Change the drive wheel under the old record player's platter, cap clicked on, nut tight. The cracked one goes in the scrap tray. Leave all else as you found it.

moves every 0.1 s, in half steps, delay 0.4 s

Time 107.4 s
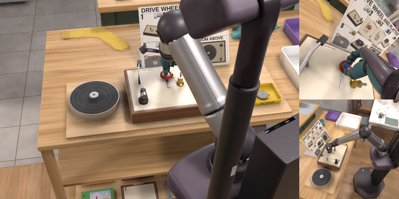C545 R517755550500600500512500599020t515529625i523565625m506565625r490540566l478539559e516642458

Rt500505500i500496500m500495500
Rt500503500i500496500m500495500
Rt500498500i500498500m499500500
R500496500t500503499m500499499r500500499
R500494500t500505498m500498498r500500497l501501498
Rt500505499i500498499m500497499
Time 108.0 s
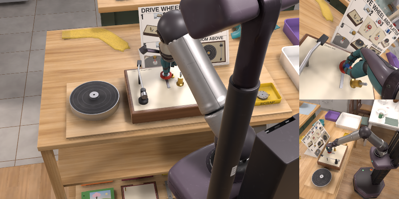C545 R517755550500600500512500599011t515534624i524560625m507559626r490540566l478539559e516642458

R503494499t500503499r500500497l501500497
Rr500500497l500500498
R503496499t500504499
Rt501505499r500501498l500501499
Rr500501498l500501498
Rt500502500i500499500m500499500r500500499l500500499
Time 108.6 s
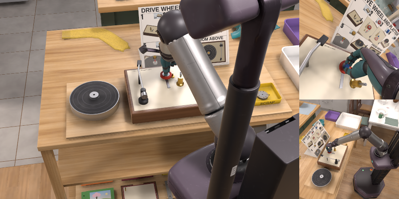C545 R517754550500600500512500599010t515534624i524560625m506559625r490540563l479539556e516642458

R501496498t499500500i500499500m500499500r500499501l500499501
R501494498t500498500i500502500m500502500
R501494498t500496500i500505500m500504500
R501490498t500489500i500511500m500513500r500500501l500500501
R499484497500496500500t500487500i500512500m500514500r500500502l501500502
R487468495500490500500r500500503
R469448490500482500500l500500502
